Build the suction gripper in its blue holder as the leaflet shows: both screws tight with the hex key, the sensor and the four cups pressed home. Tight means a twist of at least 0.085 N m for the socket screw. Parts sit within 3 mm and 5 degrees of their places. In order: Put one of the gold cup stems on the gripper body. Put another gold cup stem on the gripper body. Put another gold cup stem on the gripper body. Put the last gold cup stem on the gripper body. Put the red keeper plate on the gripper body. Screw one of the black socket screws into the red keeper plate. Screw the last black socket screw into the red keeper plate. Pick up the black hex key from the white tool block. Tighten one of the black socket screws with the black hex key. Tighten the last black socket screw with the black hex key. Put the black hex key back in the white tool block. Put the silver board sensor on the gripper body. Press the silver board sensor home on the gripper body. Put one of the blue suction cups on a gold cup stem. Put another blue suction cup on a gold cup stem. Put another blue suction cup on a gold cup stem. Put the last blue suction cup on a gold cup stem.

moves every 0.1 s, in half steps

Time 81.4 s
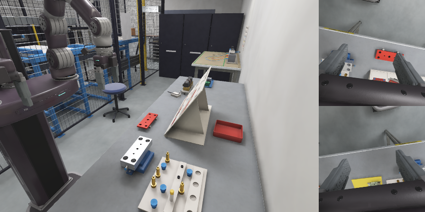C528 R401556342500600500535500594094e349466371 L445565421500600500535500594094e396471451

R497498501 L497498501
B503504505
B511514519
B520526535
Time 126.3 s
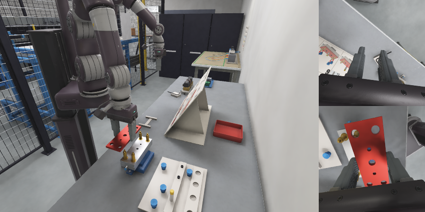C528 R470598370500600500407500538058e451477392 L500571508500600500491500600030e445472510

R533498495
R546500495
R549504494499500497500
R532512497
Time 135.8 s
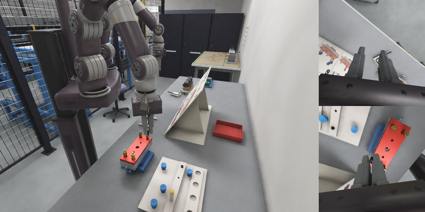C528 R490590369502600499402501480009e458477394 L499571508500600500491500600030e445472510

R448506546501496503500
R465512532501498503500
R481532518
R490552508
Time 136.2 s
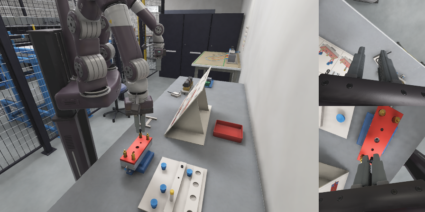C528 R483596375500600500402500479009e456477397 L499571508500600500491500600030e445472510

R494550504
R497532501
R498514499
hold
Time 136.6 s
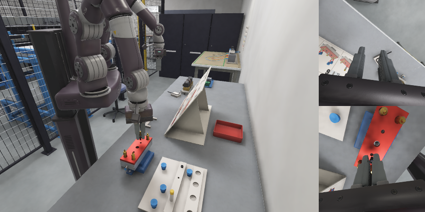C528 R483602375500600500402500479009e461481393 L500571508500600500491500600030e445472510

hold
hold
R499498502
R499502502
R499504502
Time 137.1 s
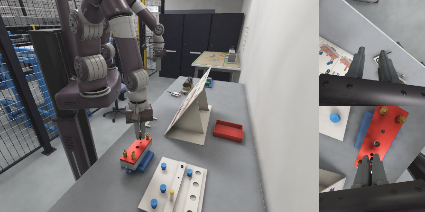C528 R483603375500600500402500479009e461481393 L500571508500600500491500600030e445472510

R500506500
R498506499
R497506501
R499506502
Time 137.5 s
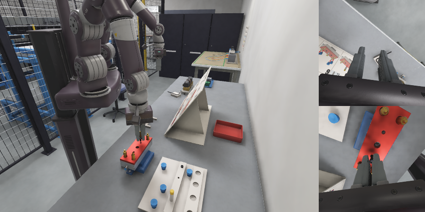C528 R483604375500600500402500479009e462482392 L500571508500600500491500600030e445472510

R499506502
R497506501
R497504501
R497504501
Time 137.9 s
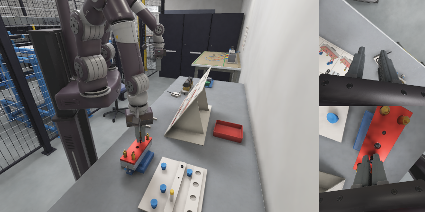C528 R483606375500600500402500479009e463484391 L500571508500600500491500600030e445472510

R499506502
R499506502
R500506500
R498504499
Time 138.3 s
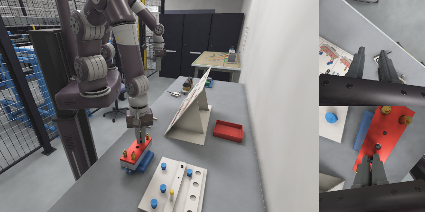C528 R483608375500600500402500479009e464485390 L500571508500600500491500600030e445472510

R498502499
hold
hold
R498500499500548500505
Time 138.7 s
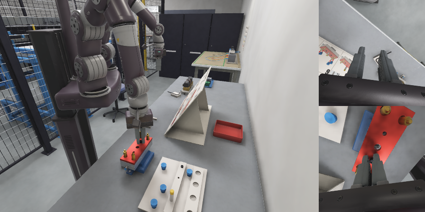C528 R483608375500600500402500479009e464485390 L500571508500600500491500600030e445472510

R498500499500598500500
R498500499500618500500
R500500500500620500500
R500500500500620500500
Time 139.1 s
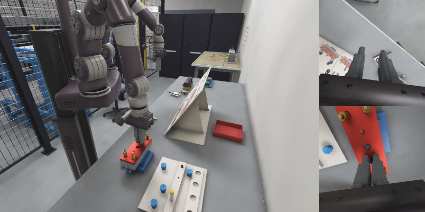C528 R483608375500600500417500555009e464485390 L500571508500600500491500600030e445472510

R500500500500620500500
R500500500500620500500
R500500500500618500500
R500500500499618497500
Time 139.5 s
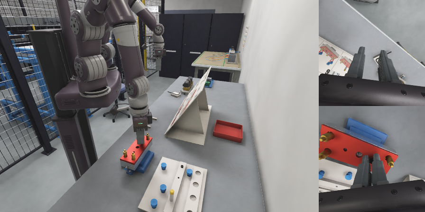C528 R483608375499600500491500600009e464485390 L500571508500600500491500600030e445472510

R500500500499620497500
R500500500500620500500
R500500500500620500500
R500500500501618498500
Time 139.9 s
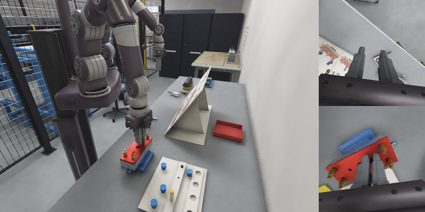C528 R483608375499600500572501570009e464485390 L500571508500600500491500600030e445472510

R500500500501618498500
R498500499500618500500
R498500499498618499500
R498500499498620499500
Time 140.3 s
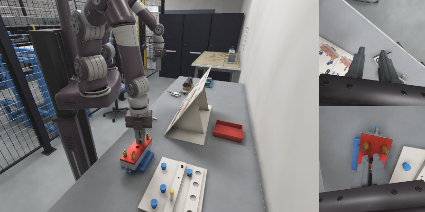C528 R483608375500600500599500488009e464485390 L500571508500600500491500600030e445472510

R497500501500620500500
R499500502501618498500
R500500500498618499500
R500500500500618500500
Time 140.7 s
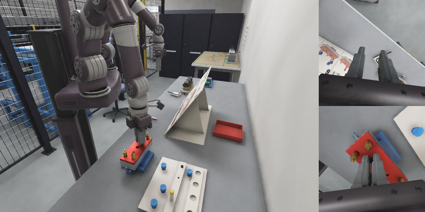C528 R483608375500600500553500415009e464485390 L500571508500600500491500600030e445472510

R500500500500610500500
R500500500498570499500
R500500500498526499500
hold
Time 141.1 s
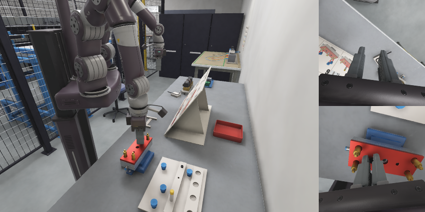C528 R483608375500600500502500400009e464485390 L500571508500600500491500600030e445472510

hold
R500500500500498500514
R500500500500498500508
R497500501
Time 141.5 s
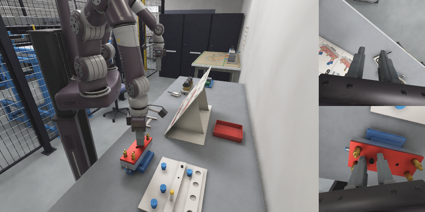C528 R483608375500600500503500400019e465485390 L500571508500600500491500600030e445472510

hold
R497498501501492498500
R497498501500452500500
R497498501500408500500
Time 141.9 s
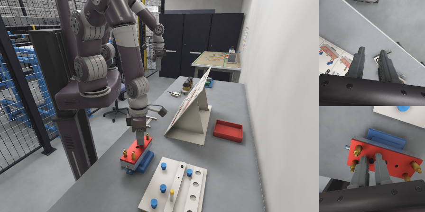C528 R483608375500600500518500402017e464485390 L500571508500600500491500600030e445472510

R499498502500386500500
R499498502500382500500
R497498501500380500500
R497498501500380500500
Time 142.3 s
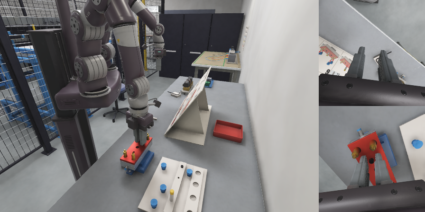C528 R483608375500600500587500450017e464485390 L500571508500600500491500600030e445472510

R497498501500382500500
R499500502500382500500
R499500502500382500500
R497498501500382500500
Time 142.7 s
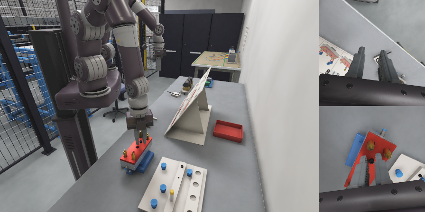C528 R483608375500600500597500526017e465485390 L500571508500600500491500600030e445472510

R497498501500382500500
R497498501500382500500
R497498501499382502500
R497498501499382502500
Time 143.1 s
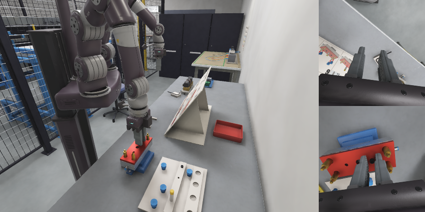C528 R483608375500600500531500595017e464485390 L500571508500600500491500600030e445472510

R499498502500380500500
R499498502500380500500
R497498501500382500500
R497498501500382500500
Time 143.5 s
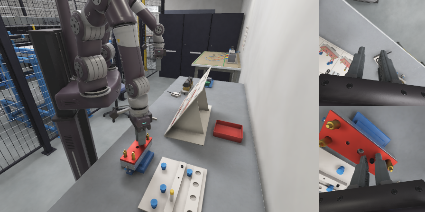C528 R483608375500600500445500584017e465485390 L500571508500600500491500600030e445472510

R498498499500382500500
R500498500500390500490
R499498502498430499500
hold
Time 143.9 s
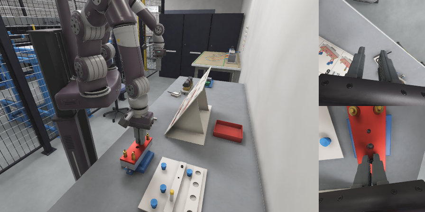C528 R483608375500600500403500525009e465485390 L500571508500600500491500600030e445472510

hold
R500498500501508498500
R499498502501550498500
R499498502500594500500
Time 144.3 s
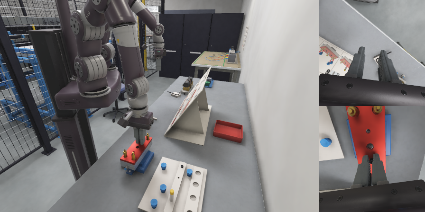C528 R483608375500600500407500538009e465485390 L500571508500600500491500600030e445472510

R500498500500616500500
R500498500500618500500
R500498500500618500500
R500498500501618498500
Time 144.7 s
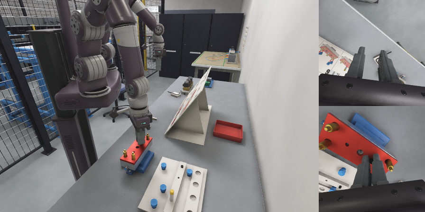C528 R483608375500600500459500591009e465485390 L500571508500600500491500600030e445472510

R500498500501620498500
R500498500500620500500
R500498500500618500500
R500498500498618499500
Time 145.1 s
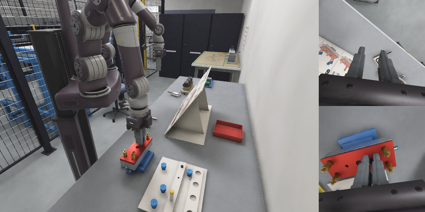C528 R483608375499600500545500589009e465485390 L500571508500600500491500600030e445472510

R498498499498618499500
R498498499501618498500
R498498499501620498500
R498498499500620500500
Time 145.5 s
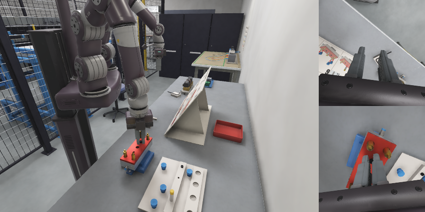C528 R483608375500600500600500510009e465485390 L500571508500600500491500600030e445472510

R498498499500618500500
R498498499498618499500
R498498499498618499500
R498498499498618499500
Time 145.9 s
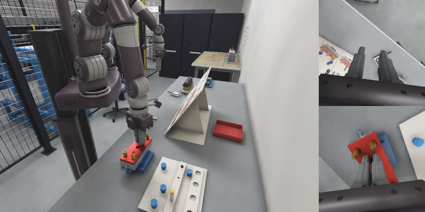C528 R483608375500600500578500437009e465485390 L500571508500600500491500600030e445472510

R498500499500618500500
R498500499500610500500
R498500499498570499500
R500500500498526499500
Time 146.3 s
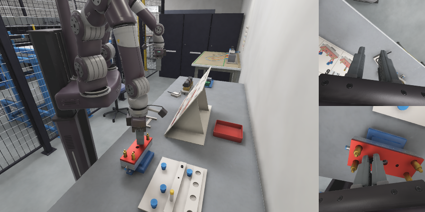C528 R483608375500600500504500400009e465485390 L500571508500600500491500600030e445472510

hold
hold
R498500499500498500508
hold
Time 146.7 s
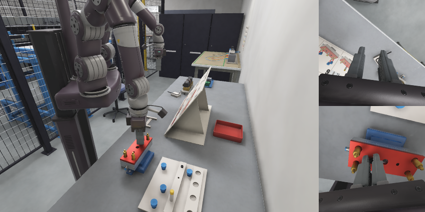C528 R483608375500600500502500400016e465486390 L500571508500600500491500600030e445472510

hold
hold
R498498504500492500500
R498498504500450500500
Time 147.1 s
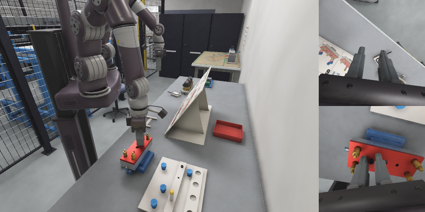C528 R483609375500600500505500400017e465486390 L500571508500600500491500600030e445472510

R497498501500406500500
R497498501500386500500
R497498501500382500500
R499498502500382500500
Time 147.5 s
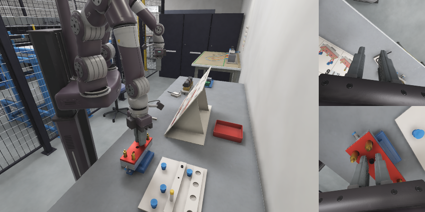C528 R483609375500600500574500432017e465485390 L500571508500600500491500600030e445472510

R499498502500382500500
R497498501500382500500
R497498501500382500500
R498498499500382500500
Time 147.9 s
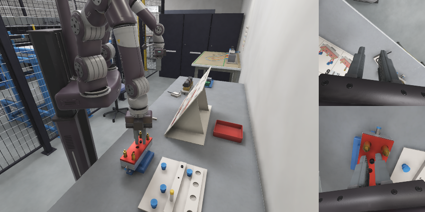C528 R483609375500600500599500514017e465485390 L500571508500600500491500600030e445472510

R500498500500380500500
R499498502500380500500
R497498501500382500500
R497498501500382500500
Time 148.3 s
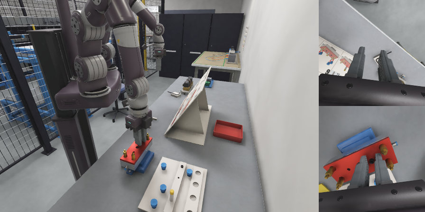C528 R483609375500600500551500586017e465485389 L500571508500600500491500600030e445472510

R499498502500382500500
R499498502499382502500
R497500501499382502500
R497500501500382500500
